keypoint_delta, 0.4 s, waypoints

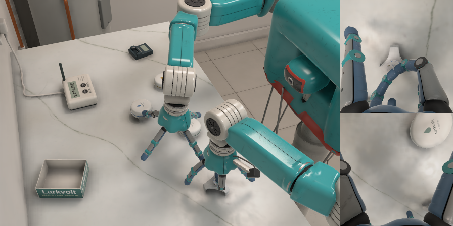R 3 755 676, -7 99 7, 72 10 -69, 126, tips 0 -105 99, 104 0 101, 0 104 100, -104 0 100. L 116 774 559, 1 100 1, 4 1 -100, 0, tips 0 4 110, 83 0 119, 0 -4 110, -75 0 122. Camera 811, 0 70 72, 100 0 0

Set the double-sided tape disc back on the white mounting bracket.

R500500500t500500501i501500499m500502498r499500499 L499505493501501516501498516t500492494i502500499m500514487r500500500
